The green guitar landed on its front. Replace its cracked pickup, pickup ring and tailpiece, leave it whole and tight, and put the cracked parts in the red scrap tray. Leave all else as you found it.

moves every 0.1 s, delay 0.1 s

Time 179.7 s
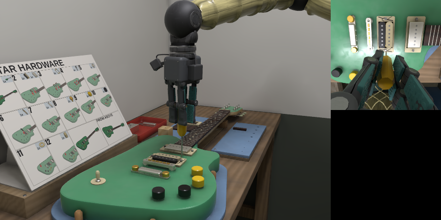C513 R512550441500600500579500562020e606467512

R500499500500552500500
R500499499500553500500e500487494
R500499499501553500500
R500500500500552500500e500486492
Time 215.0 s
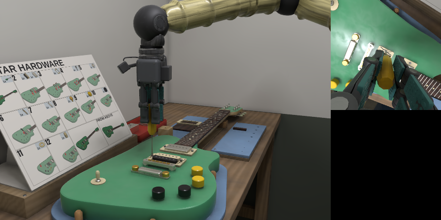C513 R493552450500600500506500600020e596474509

R501497499500469500500
R499493500499493499500
R500491499499519499500
R501493497501539500500e500489496
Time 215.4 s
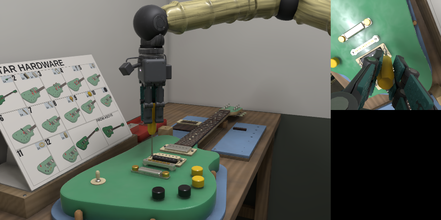C513 R493550450500600499475501597020e596475509

R501498497501548500500e500490496
R500500499500550500500
R499500500500550500500e501489496
R500500500500551500500
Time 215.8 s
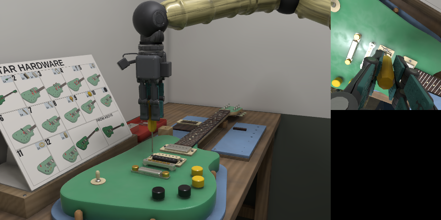C513 R493550449500600500545500589020e596470507

R500500499500552500500e500489495
R500499499500553500500
R500499499500553500500e500486493
R500499499500552500500
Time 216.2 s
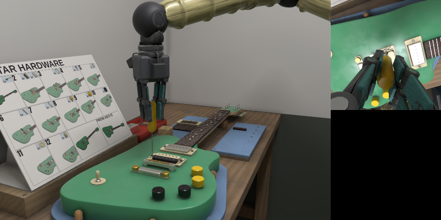C513 R493550449500600499595500530020e596464504

R500500499501552500500e499486492
R499499499501553500500
R500499500500553500500e499485491
R500499499500552500500
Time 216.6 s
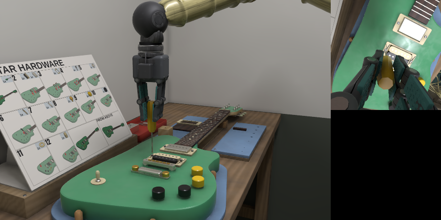C513 R493550449500600500588500453020e596458501

R500499500500552500500e499484489
R499499500500553500500
R500500500500554500500e499482487
R500499500500555500500
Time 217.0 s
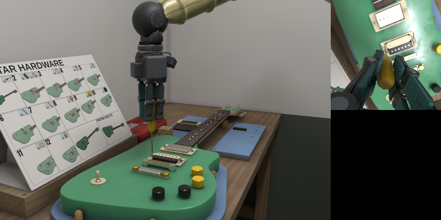C513 R493550449500600500527500404020e596450495

R500499501500555500500e499480484
R501499500500555500500
R501499500500555500500e498479480
R501499500500555500500
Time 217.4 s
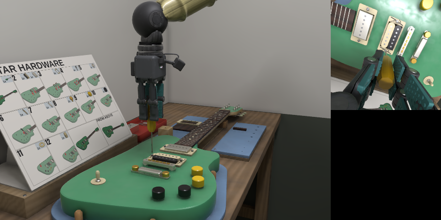C513 R493550449500600500447500415020e595440487

R501500499500556500500e496478475
R500499499500557500500e495478473
R500499500500557500500e494477469
R500499500500555500500e493478468
